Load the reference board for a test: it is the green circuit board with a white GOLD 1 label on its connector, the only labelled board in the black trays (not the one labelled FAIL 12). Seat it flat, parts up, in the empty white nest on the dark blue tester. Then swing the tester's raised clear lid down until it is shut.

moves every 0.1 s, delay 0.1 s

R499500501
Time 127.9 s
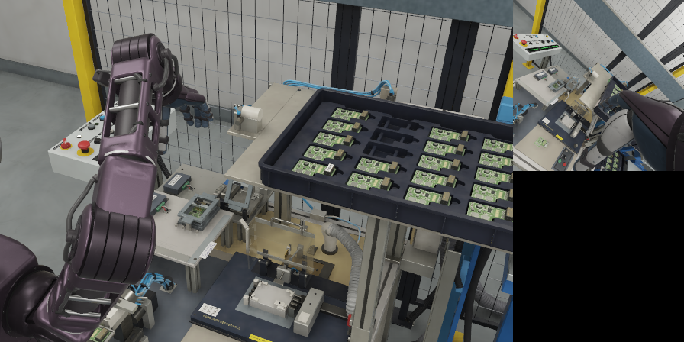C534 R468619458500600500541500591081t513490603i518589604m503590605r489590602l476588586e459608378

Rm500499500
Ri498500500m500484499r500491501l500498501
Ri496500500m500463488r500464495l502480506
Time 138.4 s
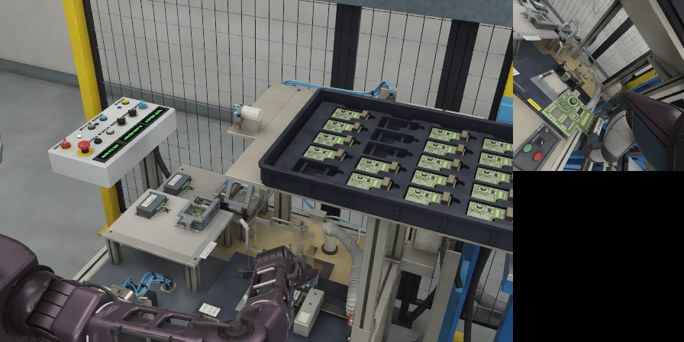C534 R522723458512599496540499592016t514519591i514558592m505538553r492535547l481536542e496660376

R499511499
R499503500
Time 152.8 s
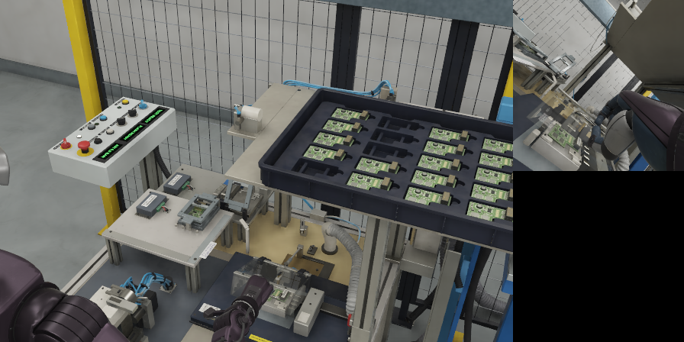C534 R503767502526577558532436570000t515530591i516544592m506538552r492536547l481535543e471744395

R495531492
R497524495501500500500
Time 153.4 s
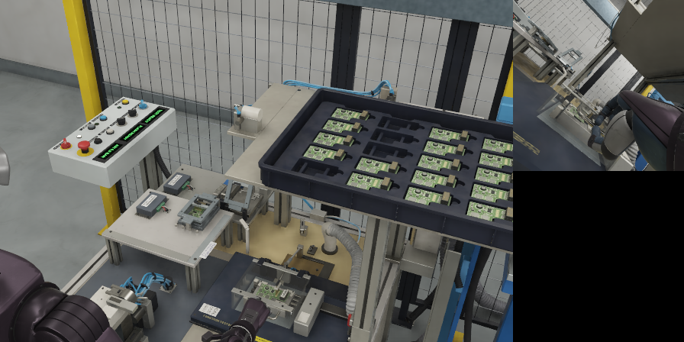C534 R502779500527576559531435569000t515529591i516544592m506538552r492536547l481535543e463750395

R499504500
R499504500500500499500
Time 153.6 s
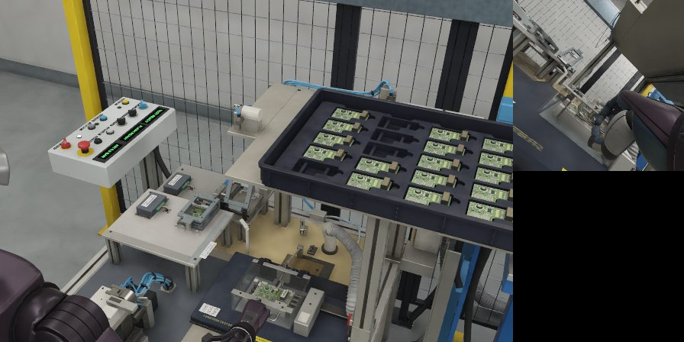C534 R502780500526576560531435569000t515529591i516544592m506538552r492536547l481535543e462750395

R499505500t501511493
R499504500
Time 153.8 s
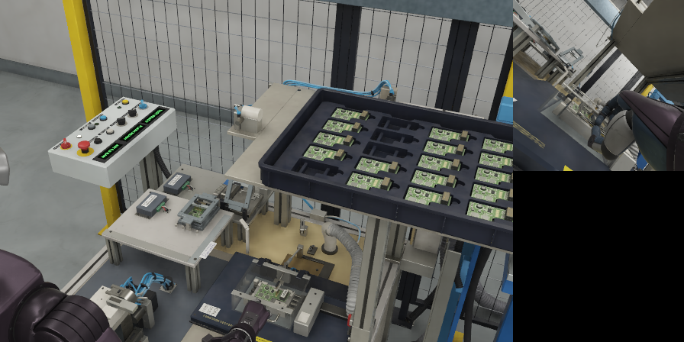C534 R502781500527575560531434569000t515530591i516544592m506538552r492536547l481535543e461751396

hold
R499502500
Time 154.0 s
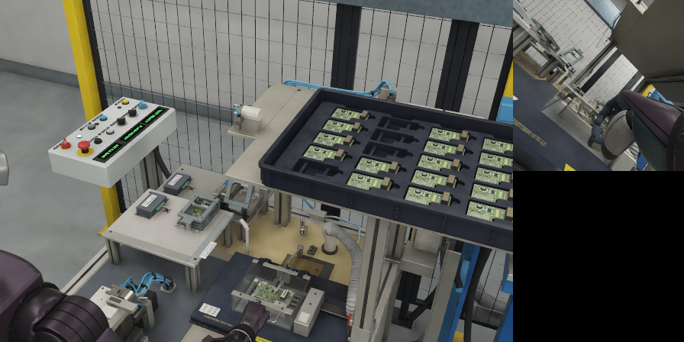C534 R502781500527575560531434569000t515530591i516544592m506538552r492536547l481535543e461751396

hold
hold
R499500500500500500500
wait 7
Rt501508495i501492496
Rt500503499i500497499
Rt500499500i500501500
Rt500496500i499503500
Rt500494500i499505499
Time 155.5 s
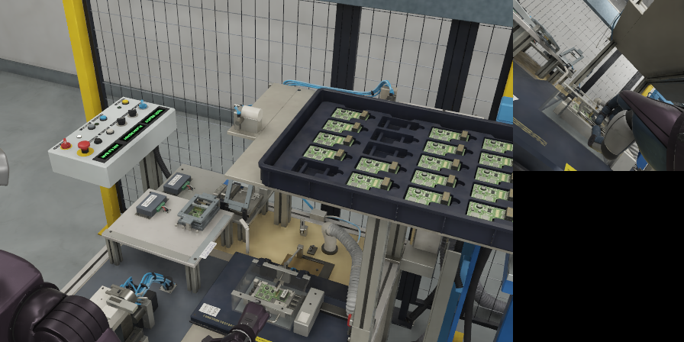C534 R502782500527575560531434569000t515530591i516545592m506538552r492536547l481535543e461751396

R500499501i499510499m500499504r500500501l501498502
Ri499507500m500498506r500498505l500499502
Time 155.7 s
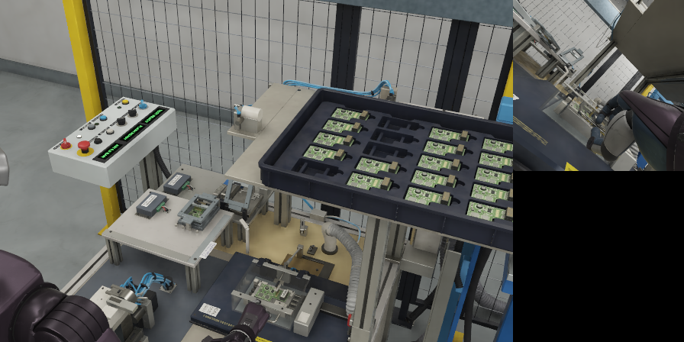C534 R502782500527575560531434569004t515526591i516548592m506538553r492536547l481535543e461751396

Rm500499506r500499504l501498505
R499498500t499500500m500500505
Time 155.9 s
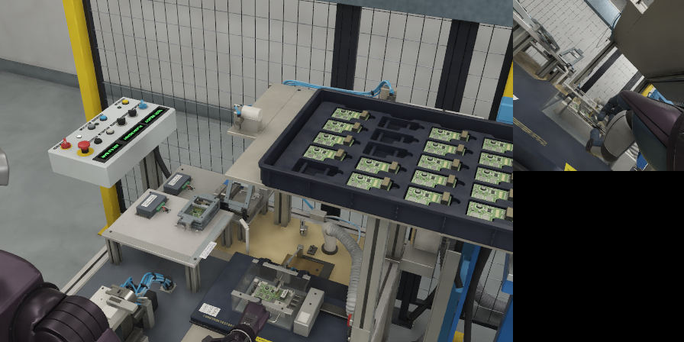C534 R502782500527575560531434569008t515524591i515554591m506536557r492535550l482534545e461751396

R497495496t500501500m500500504r500498503
R495491490t500499500i500502500r500498503
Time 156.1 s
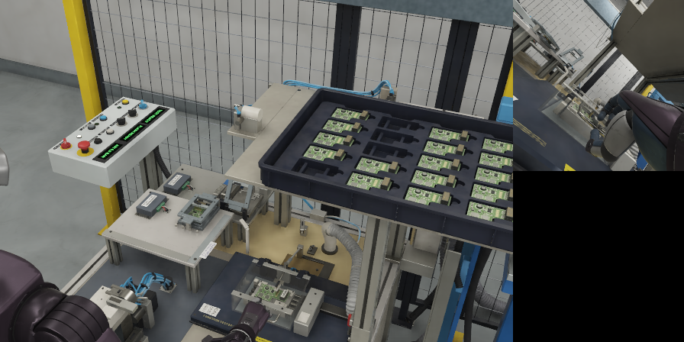C534 R501781499527575560531434569008t514525591i515554592m506536560r492534552l482533548e461751395

R492482484m500500502l500500502
R490473479t499494500i499506500
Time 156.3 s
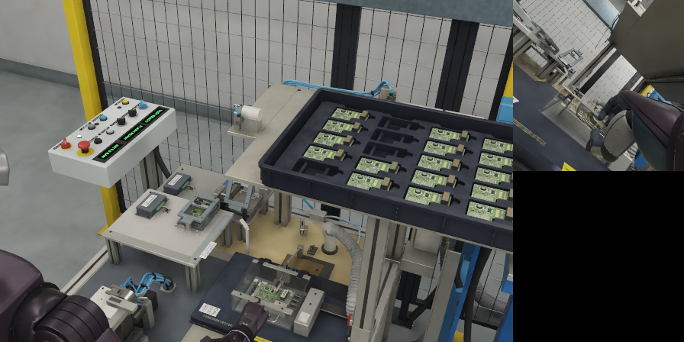C534 R500778496527575560531434569009t515524591i515555592m506536562r492533554l482533549e461750391

R487465475t499494500r500501501
R486461474i499505500
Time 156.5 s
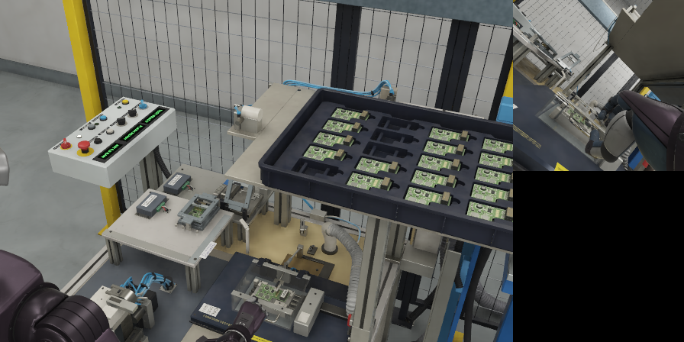C534 R499773493527575560531434569013t514522591i514558592m506536562r492533554l482533550e462749388

R488462476t499494500i499505500r500501501
R490467480t499495500i499505500
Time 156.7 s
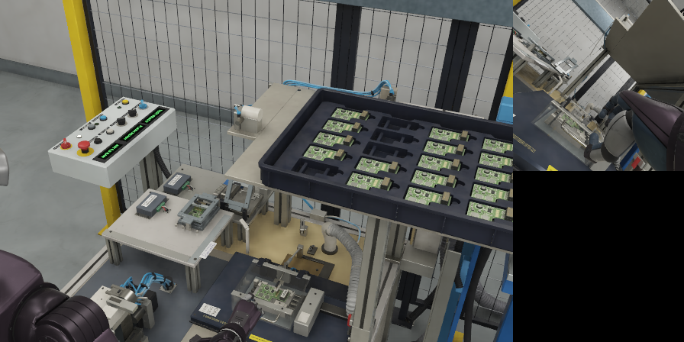C534 R496765487527575560531434569017t514519591i514561592m506536562r492533555l482533550e463746381

R492476485t499495500i499504500
R494484490
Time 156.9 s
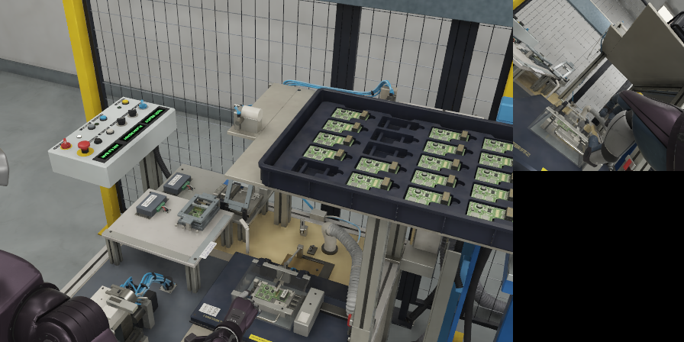C534 R494758483527575560531434569023t513514591i513564592m506536562r492534555l482533550e465741374

hold
R498497499
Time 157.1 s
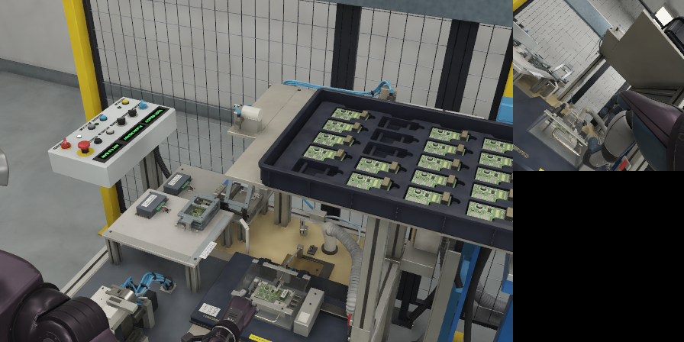C534 R493756481527575560531434569025t513513591i513565592m506536562r492534555l482533550e465740373

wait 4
R500500501
R500501501
R500501501
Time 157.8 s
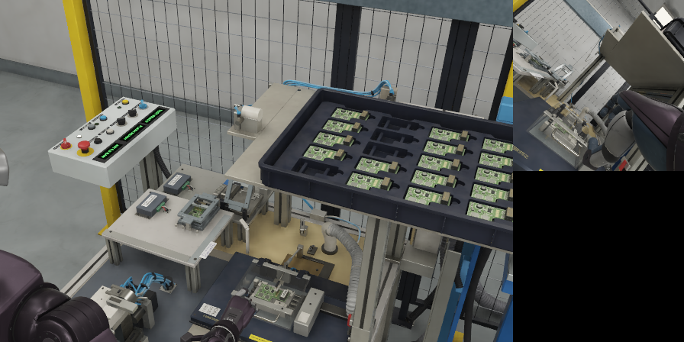C534 R493756481527575560531434569025t513513591i513565592m506536562r492534555l482533550e465740373

hold
hold
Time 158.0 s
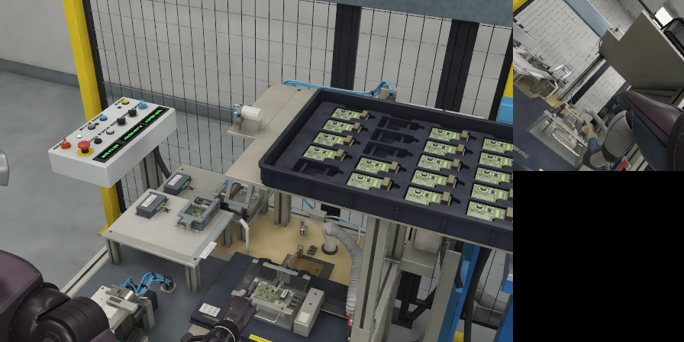C534 R493756482527575560531434569025t513513591i513565592m506536562r492534555l482533550e465740373

hold
hold
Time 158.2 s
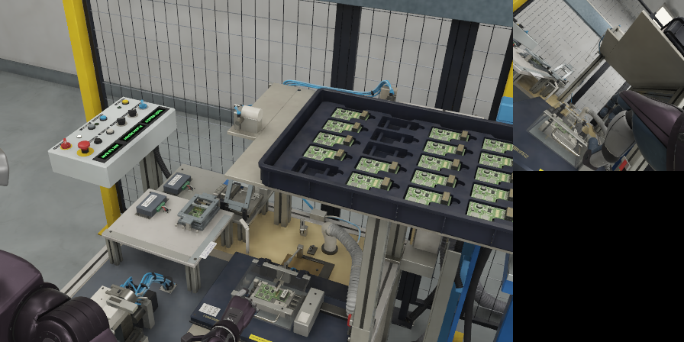C534 R493756482527575560531434569025t513513591i513565592m506536562r492534555l482533550e465740373

hold
hold
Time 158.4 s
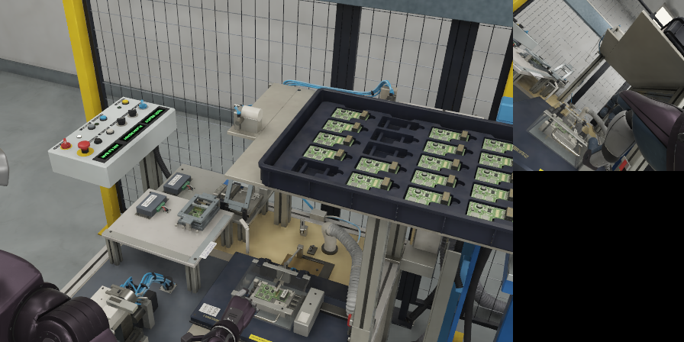C534 R493756482527575560531434569025t513513591i513565592m506536562r492534555l482533550e465740373

hold
hold
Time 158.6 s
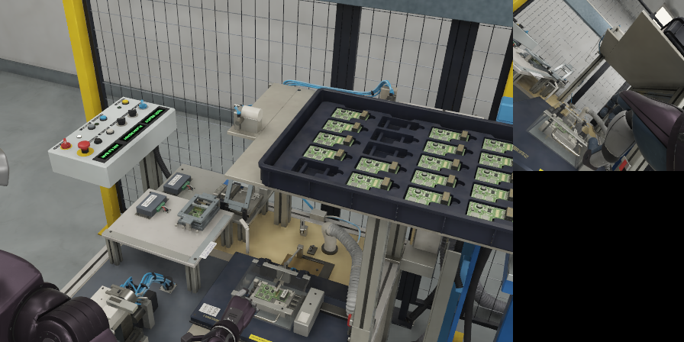C534 R493756482527575560531434569025t513513591i513565592m506536562r492534555l482533550e465740373

done
